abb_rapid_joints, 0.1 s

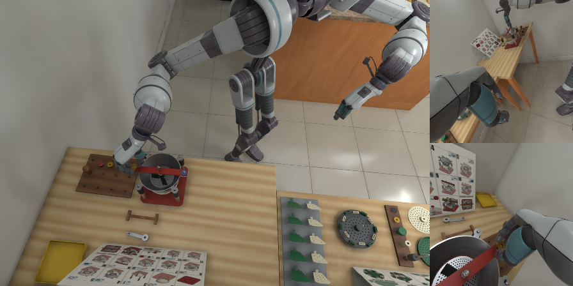R joints -36 24 74 124 24 -97 60, 43 -809 186, 0 -1 -100, -21 -98 1, 15, tips 21 40 152, 34 76 154, 8 75 153. L joints 76 52 -75 133 85 -60 -15, 414 24 226, -2 -2 -100, 2 100 -2, 23, tips 21 -28 153, 22 -88 154, 9 -54 93. Torso joints 546. Base. Camera 552 -855 1113, -36 34 -87, 64 77 3
T_ROB_R: MoveAbsJ [-35.6,24.2,74.5,124.0,24.2,-96.5,59.6], vmax, fine, tool0;
T_ROB_R: g_MoveTo 15.0;
T_ROB_R: Set_thumb [21.0,39.8,152.5];
T_ROB_R: Set_index [34.0,75.6,154.0];
T_ROB_R: Set_middle [7.9,74.8,153.5];
T_ROB_L: MoveAbsJ [76.2,51.8,-75.2,132.7,85.0,-59.5,-15.0], vmax, fine, tool0;
T_ROB_L: g_MoveTo 23.1;
T_ROB_L: Set_thumb [21.5,-27.9,153.0];
T_ROB_L: Set_index [22.1,-88.5,154.2];
T_ROB_L: Set_middle [8.6,-54.3,92.9];
Set_torso [546.0];
Set_base [0.0,0.0,0.0];

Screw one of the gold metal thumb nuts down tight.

T_ROB_R: MoveAbsJ [-40.4,21.9,77.7,122.7,36.7,-82.7,40.7], vmax, fine, tool0;
T_ROB_R: g_MoveTo 15.1;
T_ROB_R: Set_thumb [20.3,40.6,152.2];
T_ROB_R: Set_index [34.0,76.6,154.0];
T_ROB_R: Set_middle [7.9,75.6,153.4];
T_ROB_L: MoveAbsJ [76.2,51.8,-75.2,132.8,85.0,-59.5,-14.9], vmax, fine, tool0;
T_ROB_L: g_MoveTo 23.3;
T_ROB_L: Set_thumb [21.3,-27.6,153.1];
T_ROB_L: Set_index [21.8,-88.5,154.2];
T_ROB_L: Set_middle [8.5,-54.2,92.6];
Set_base [0.0,-0.1,0.0];
